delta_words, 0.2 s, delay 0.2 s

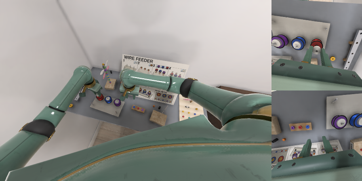R -35 548 290, 0 100 0, -98 0 17, 38. L -271 558 321, 0 100 0, -91 0 42, 27. Base. Head -15 58. Camera 641, 0 85 53, 100 0 0

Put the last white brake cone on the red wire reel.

L right 1 down 12 close 27 B500500500 E500500
